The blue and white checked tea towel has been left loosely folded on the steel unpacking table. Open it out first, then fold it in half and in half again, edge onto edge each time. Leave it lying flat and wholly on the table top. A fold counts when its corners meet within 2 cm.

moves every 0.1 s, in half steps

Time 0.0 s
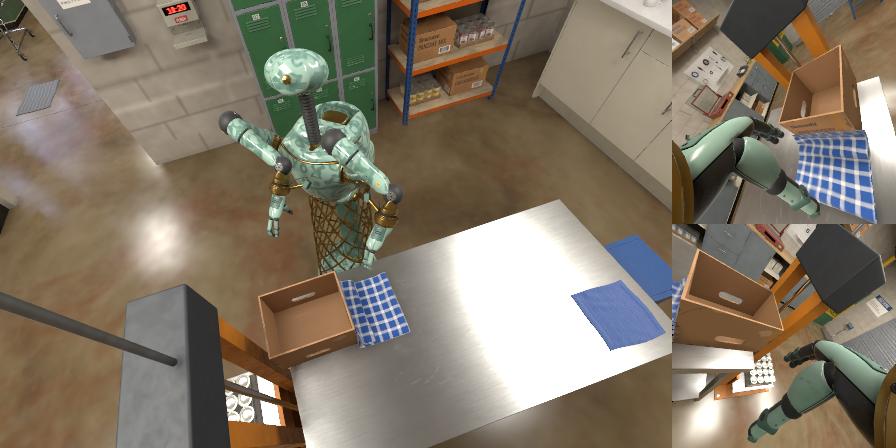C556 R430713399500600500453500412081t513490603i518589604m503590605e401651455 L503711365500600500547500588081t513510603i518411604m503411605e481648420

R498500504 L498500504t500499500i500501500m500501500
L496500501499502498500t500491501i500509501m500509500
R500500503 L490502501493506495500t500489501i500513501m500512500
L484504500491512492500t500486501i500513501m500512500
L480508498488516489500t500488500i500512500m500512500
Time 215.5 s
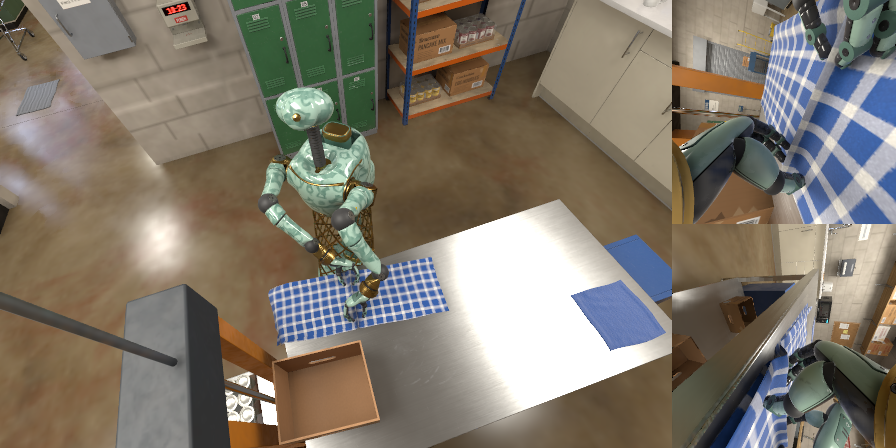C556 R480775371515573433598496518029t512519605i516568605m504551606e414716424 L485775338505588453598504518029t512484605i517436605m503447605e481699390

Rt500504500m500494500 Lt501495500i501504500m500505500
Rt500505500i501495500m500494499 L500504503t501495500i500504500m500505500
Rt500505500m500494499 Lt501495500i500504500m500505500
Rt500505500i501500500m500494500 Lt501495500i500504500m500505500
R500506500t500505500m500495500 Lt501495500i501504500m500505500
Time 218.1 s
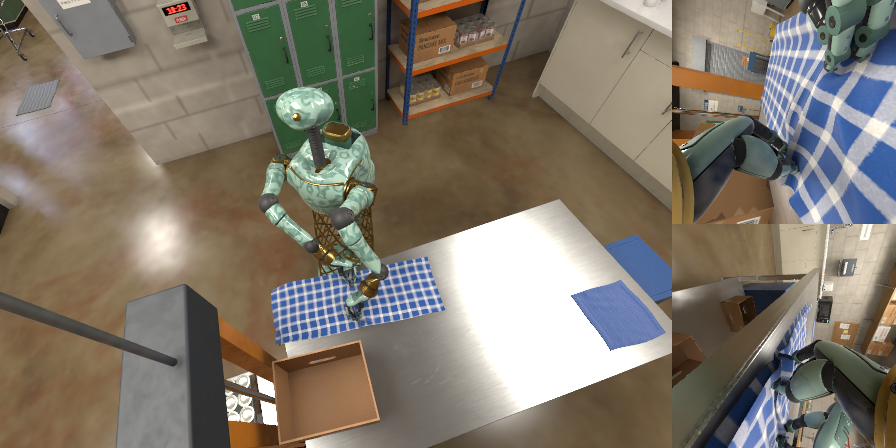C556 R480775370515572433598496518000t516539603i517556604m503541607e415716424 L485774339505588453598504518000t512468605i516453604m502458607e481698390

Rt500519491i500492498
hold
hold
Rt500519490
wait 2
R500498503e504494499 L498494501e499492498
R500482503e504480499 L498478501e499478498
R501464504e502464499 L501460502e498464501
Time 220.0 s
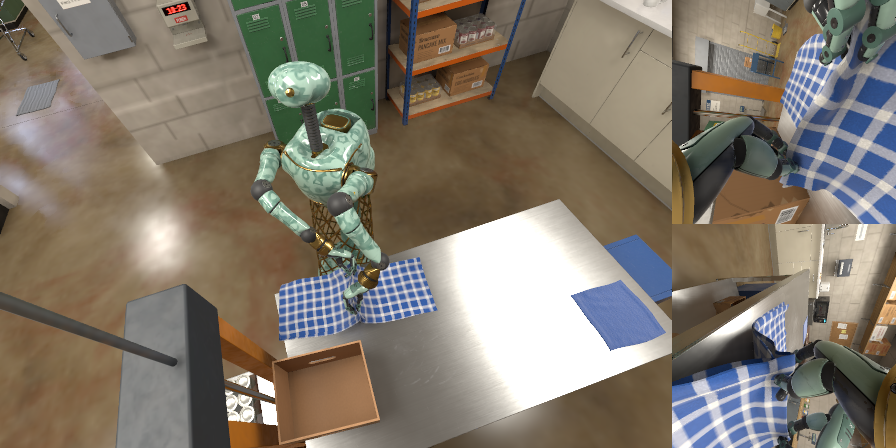C556 R480756370515573433598497518000t515546601i518558605m504531601e415696423 L485755338505588453598504518000t513468605i516454604m502458607e481678390

hold
hold
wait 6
Re495514497
hold
R497496503 L500496503
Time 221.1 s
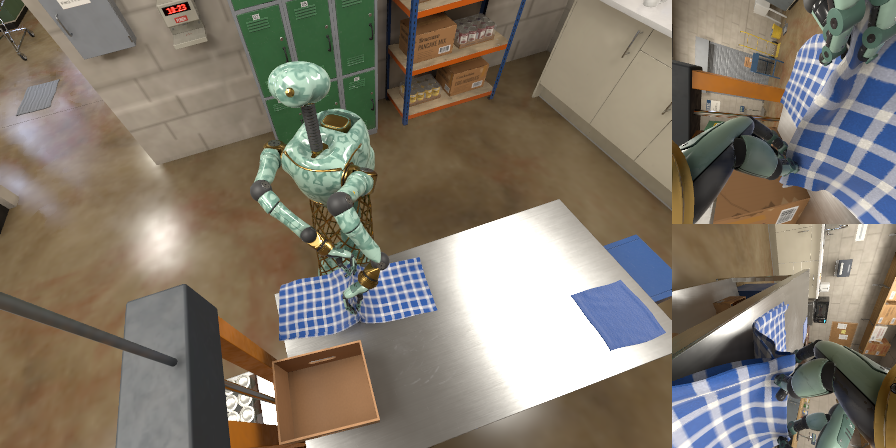C556 R480756370515573433598497518000t515546601i518558605m504531601e414696423 L485755338505588453598504518000t513468605i516454604m502458607e481678390

R497482505e492504499 L501482504
R497466505500500497500 L504466505499500498500
R497448505 L505448506
R498432507499500496500 L505434506
R498424507501500494500 L508426506502500499500
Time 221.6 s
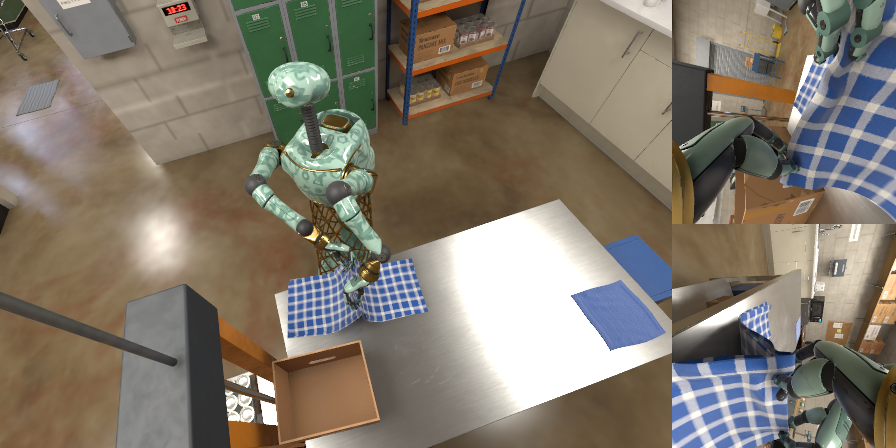C556 R479743370516573433598494518000t515546601i518558605m504531601e411690425 L486742339506588453598503518000t513468605i516454604m502458607e481671395

R499420506502500496500 L509420508
R504418505501500494500 L512420508499500498500e498476525
R507420505501500494500 L515422506e499482521
R512422508501500494500 L518422506500500497500
R518422509499500493500 L524422506
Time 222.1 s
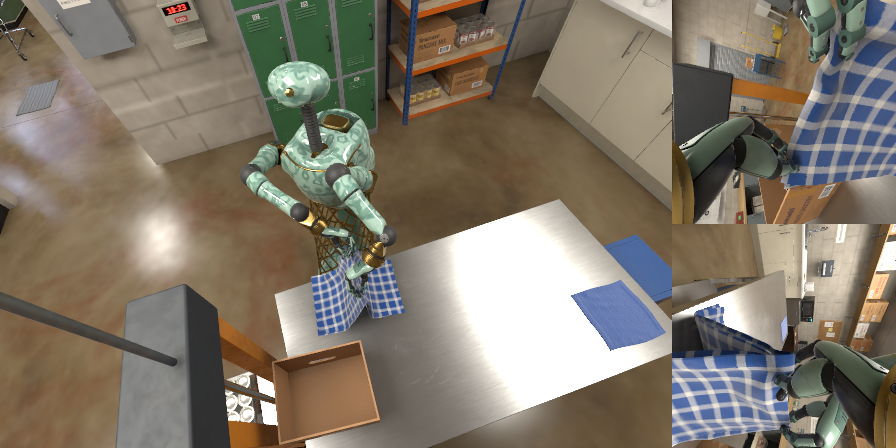C556 R482720371520573434598490518000t515546601i518558605m504531601e410682429 L491720340508588453598501517000t513468605i516454604m502458607e481663404

R523422509501500492500 L528424508
R526426509502500493500 L529426510
R525434508501500494500 L525432508e517494502
R520444509499500496500 L519444507
R515456508499500496500 L514456507500500497500
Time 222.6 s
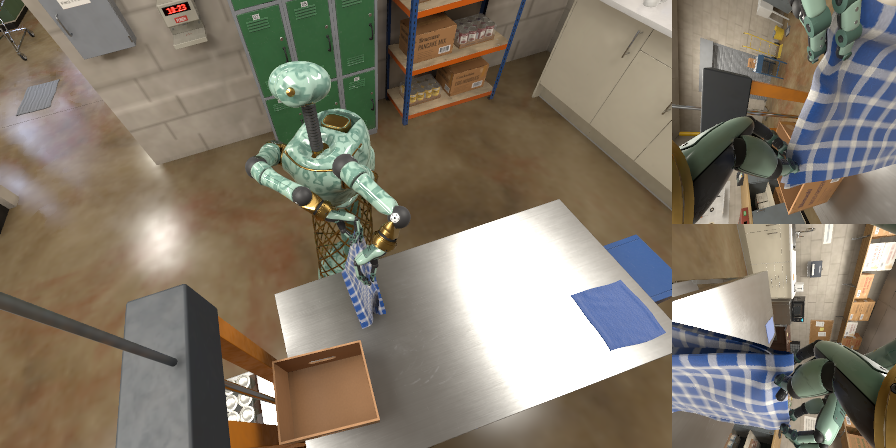C556 R489702372523572435597485518000t515546601i518558605m504531601e415677431 L498701341508588454598501517000t513468605i516454604m502458607e486659407

R511466507501500494500 L512464505
R508476506 L507474505
R504484505 L505484506
R502490506 L504492505
hold
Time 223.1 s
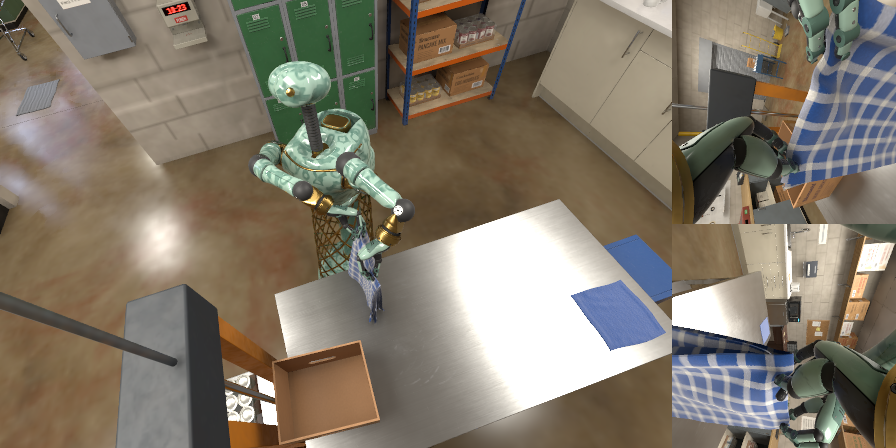C556 R491697372525572435597483517000t515546601i518558605m504531601e418676432 L500696342509588454598500518000t513468605i516454604m502458607e489658408

hold
hold
hold
hold
L497500505
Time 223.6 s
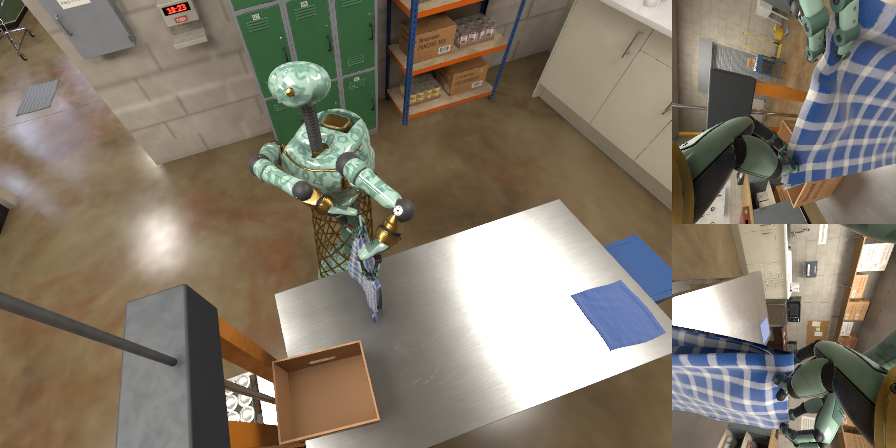C556 R491697372525572435597483518000t515546601i518558605m504531601e418676432 L500697342509588454598500518000t513468605i516454604m502458607e489658408

hold
hold
L498498504
hold
hold
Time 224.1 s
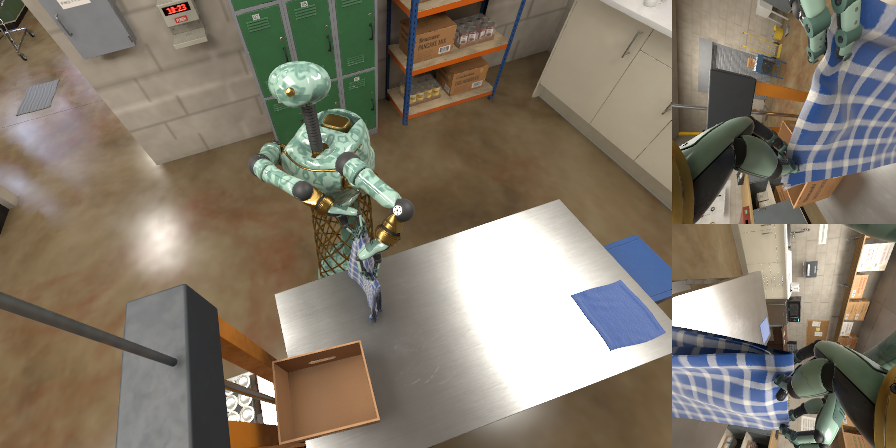C556 R491697372525572435597483518000t515546601i518558605m504531601e418676432 L500696342509588454598500518000t513468605i516454604m502458607e489658408

hold
hold
hold
hold
hold
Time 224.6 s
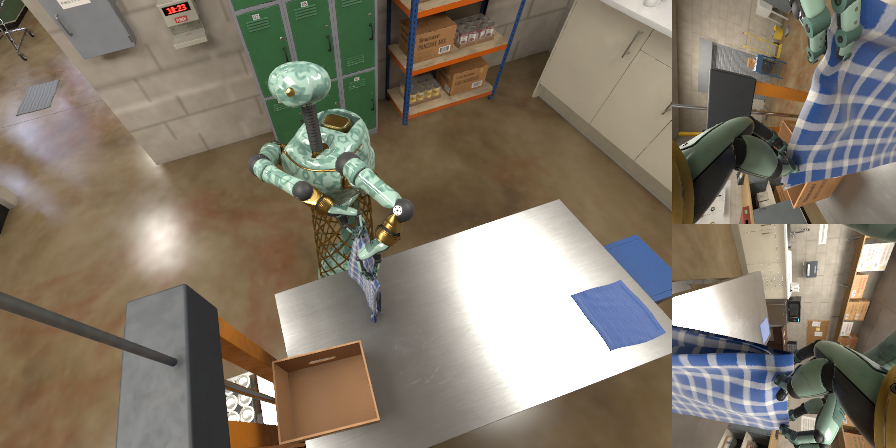C556 R491697372525572435597483518000t515546601i518558605m504531601e418676432 L500696342509588454598500518000t513468605i516454604m502458607e489658408

hold
hold
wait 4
R490476503 L490476503
R483456501 L483454501
R485464504 L487462503
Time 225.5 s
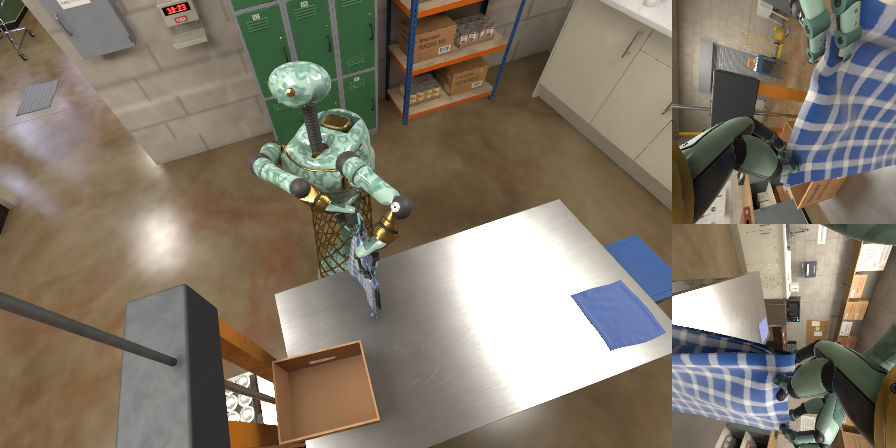C556 R489692372525572435597483518000t515546601i518558605m504531601e419675433 L498691341509588454598499518000t513468605i516454604m502458607e489658409

R492480506 L493480504
R497492505
hold
hold
hold
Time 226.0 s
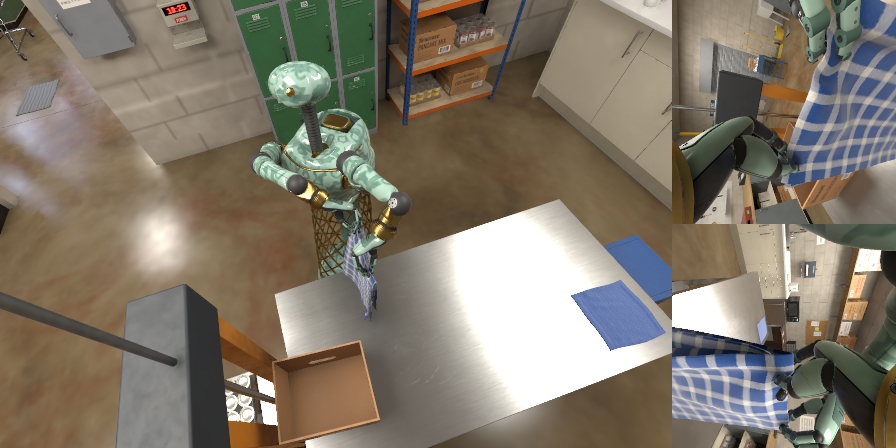C556 R488689372525572435597483518000t515546601i518558605m504531601e419674433 L497689341509588454598500518000t513468605i516454604m502458607e489658409

hold
R496502508
hold
hold
hold
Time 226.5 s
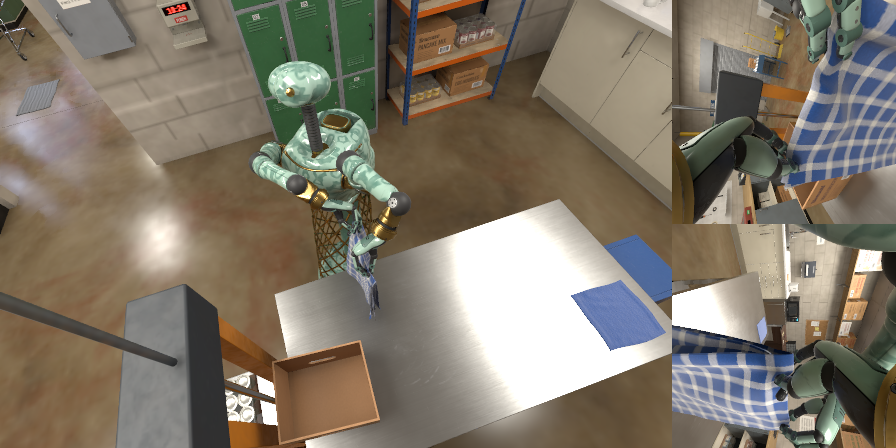C556 R488690372525572435597483518000t515546601i518558605m504531601e419674433 L497689341509588454598500518000t513468605i516454604m502458607e489658409

hold
hold
hold
hold
hold
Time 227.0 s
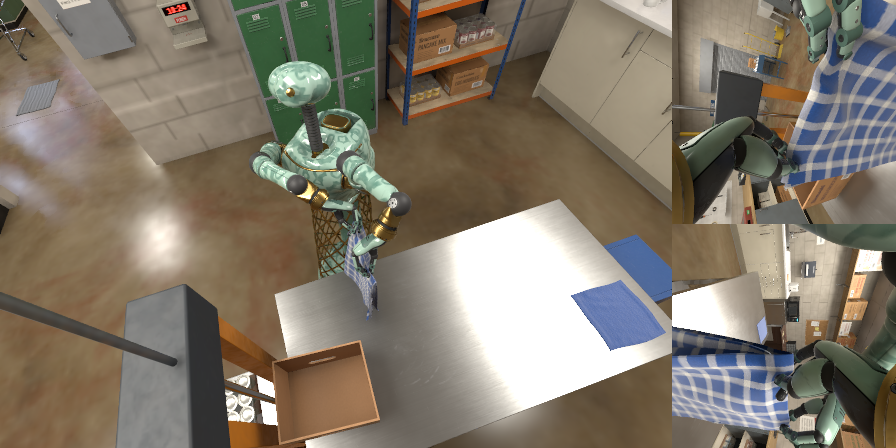C556 R488690372525572435597483518000t515546601i518558605m504531601e419674433 L497689341509588454598500518000t513468605i516454604m502458607e489658409

hold
hold
hold
hold
hold
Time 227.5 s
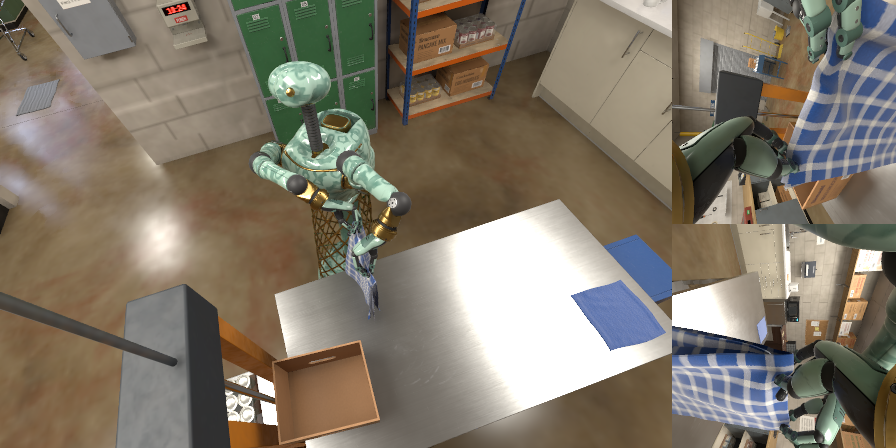C556 R488690372525572435597483518000t515546601i518558605m504531601e419674433 L497689341509588454598500518000t513468605i516454604m502458607e489658409

hold
hold
hold
hold
hold
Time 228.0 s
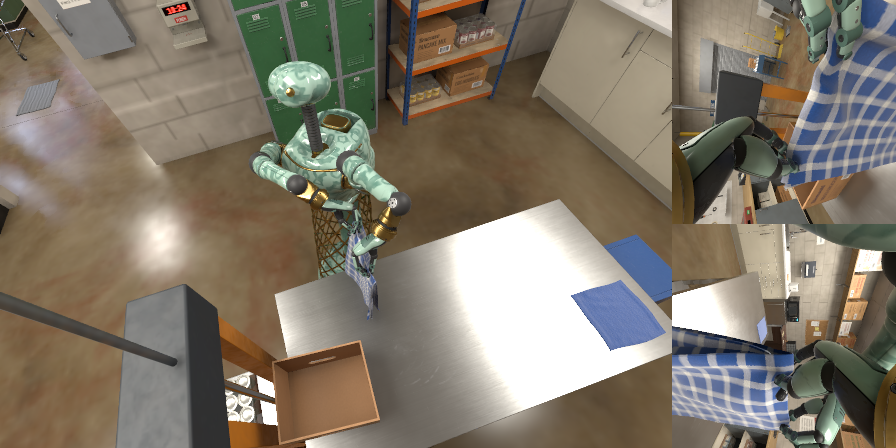C556 R488690372525572435597483518000t515546601i518558605m504531601e419674433 L497689341509588454598500518000t513468605i516454604m502458607e489658409

hold
R506502508501500494500 L508502506501500494500
R516506510501500489500 L516506507503500487500
R526512512503500482500 L526512509503498479500
R537518513505500478500 L536516512505498472500
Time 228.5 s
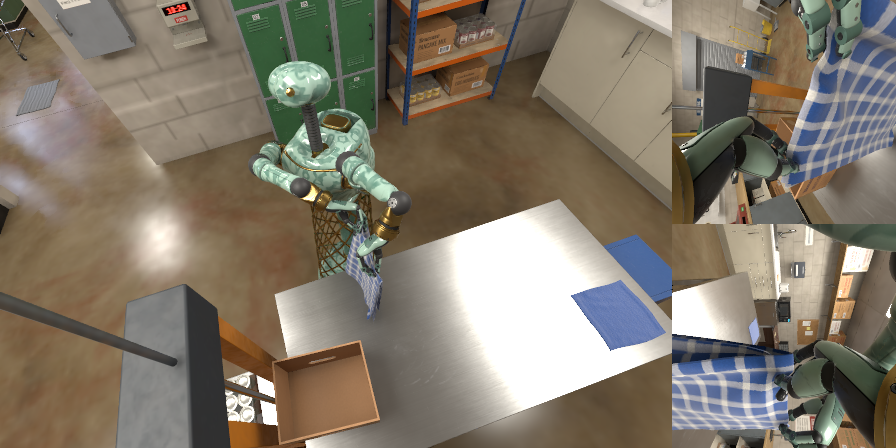C556 R493691373532570437595472517000t515546601i518558605m504531601e418675432 L502691342519587456598488518000t513468605i516454604m502458607e489658408

R543518514505500475500 L540518511507500468500e492514481
R540518514504500473500 L540518511506500469500e491514479
R530514511503500479500 L532514510504500476500
R519508510501500486500 L520508509503500482500
R513506510501500492500 L512504508503500487500
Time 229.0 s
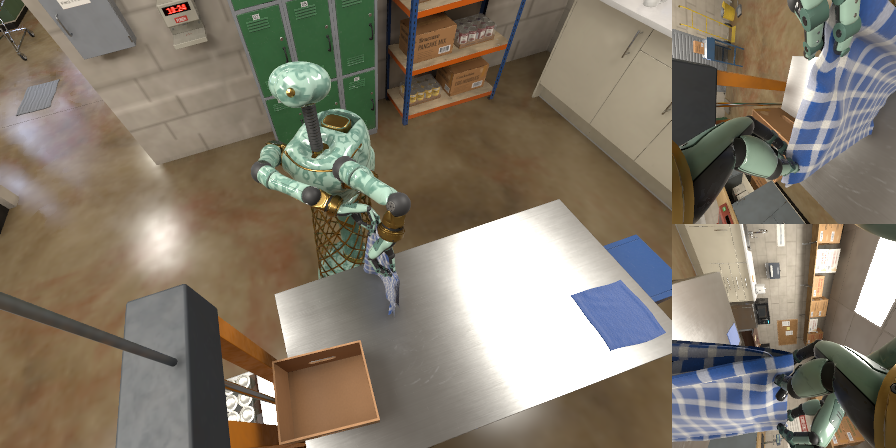C556 R503695374545565439588455515000t515546601i518558605m504531601e419680429 L512695343539583459592465517000t513468605i516454604m502458607e486660406

R508504509501500494500 L508504506502498493500
hold
R499500506 L500500503499500498500
R498500504
hold
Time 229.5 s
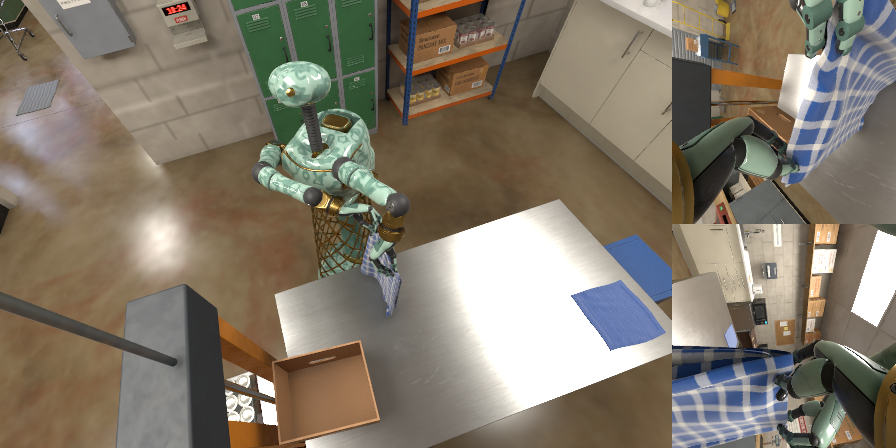C556 R504696375546565439587453515000t515546601i518558605m504531601e419681429 L513695343541582460591463517000t513468605i516454604m502458607e486660406

hold
hold
hold
hold
hold
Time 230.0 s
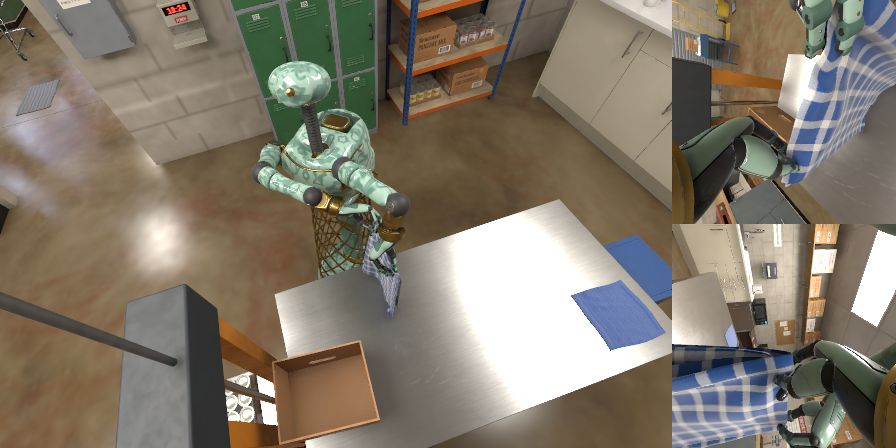C556 R504696375546565439587453515000t515546601i518558605m504531601e419681429 L513695343541582460591463517000t513468605i516454604m502458607e486660406

hold
hold
hold
hold
hold
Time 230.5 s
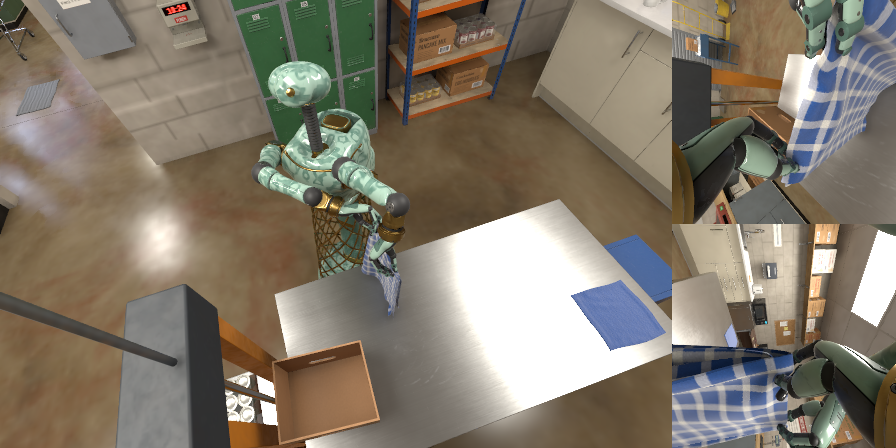C556 R504696375546565439587453515000t515546601i518558605m504531601e419681429 L513695343541582460591463517000t513468605i516454604m502458607e486660406

hold
hold
hold
hold
hold
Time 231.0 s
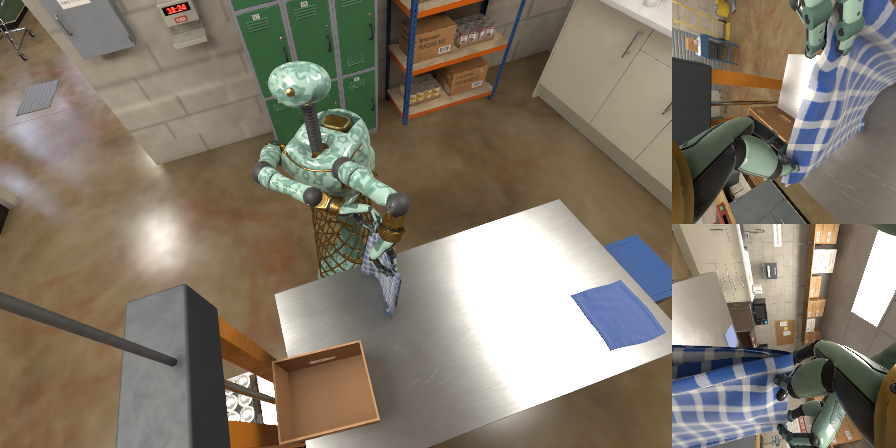C556 R504696375546565439587453515000t515546601i518558605m504531601e419681429 L513695343541582460591463517000t513468605i516454604m502458607e486660406

hold
hold
hold
hold
L499500506
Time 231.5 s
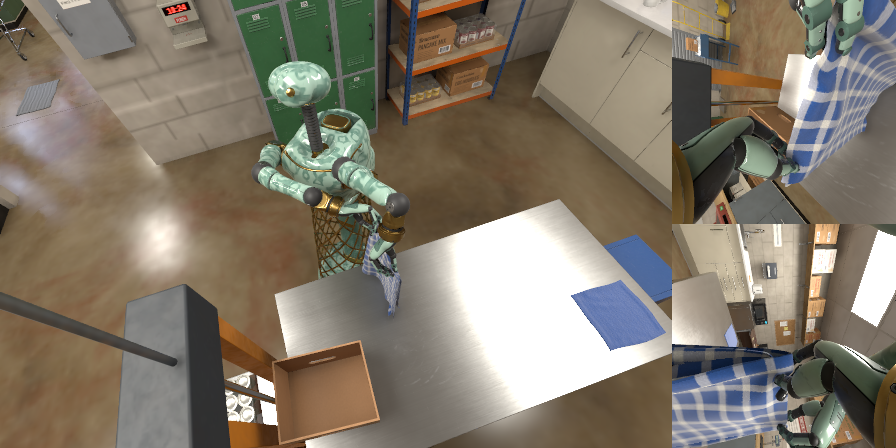C556 R504696375546565439587453515000t515546601i518558605m504531601e419681429 L513695343541582460591463517000t513468605i516454604m502458607e486660406

Le522490508
Le538480518
L499498506500500500500e542482519
Le544486515
Le544490513
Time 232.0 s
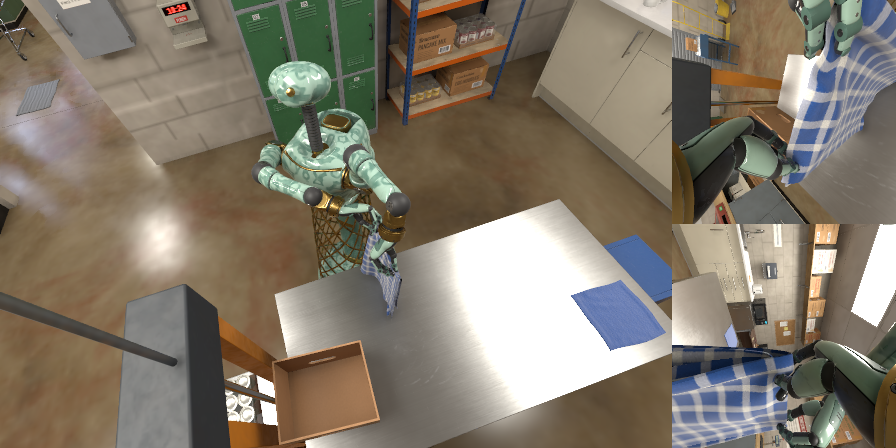C556 R504696375546565439587453515000t515546601i518558605m504531601e419681429 L513695344541582460591463517000t513468605i516454604m502458607e494656412

Le546494508
L497500503e546498506
R490504503 L488504502e528500500
R481510503 L480510501
R469516500498498501500 L469516500
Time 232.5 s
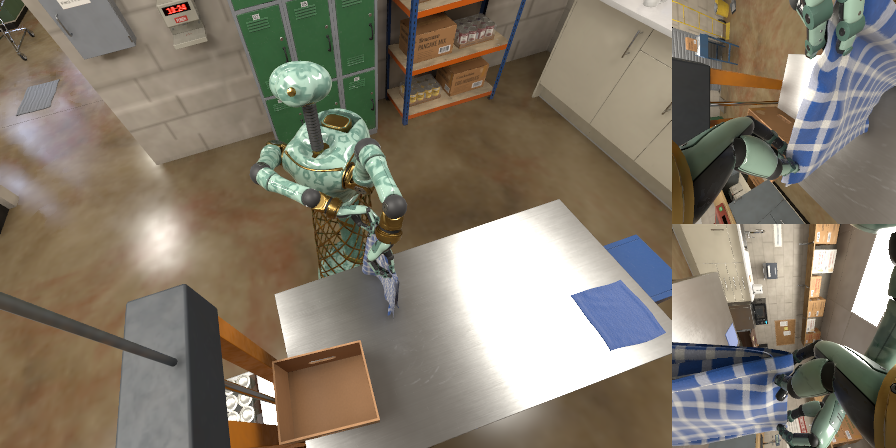C556 R501697374546564439587453516000t515546601i518558605m504531601e417681429 L510697343541582460591463517000t513468605i516454604m502458607e502654415

R456520497500498503500 L457520499
R444524495500500503500 L444522495500502503500
R437526493499500506500 L435524491
R433524491499500506500 L433526491498500504500
R431524492499500506500 L431524492498500504500
